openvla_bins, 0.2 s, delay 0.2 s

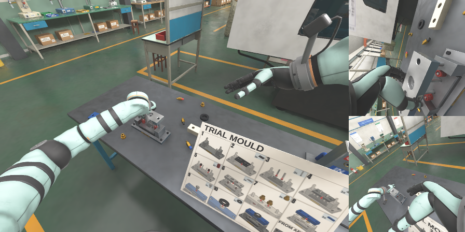R 143 -60 344, -87 42 28, 13 -34 93, 81, tips 13 -10 103, 18 89 104, 3 89 105. L -136 -14 707, -39 44 81, -57 58 -59, 49, tips 14 -8 105, 19 -70 105, 4 -70 105. Base. Camera 613, -1 -72 -69

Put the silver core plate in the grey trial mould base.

128 128 128 128 128 128 255 128 128 128 128 128 128 128 128 128 128 133 133 128 128 128 110 128 128 128 128 128 128 128 128 128 128 128 128
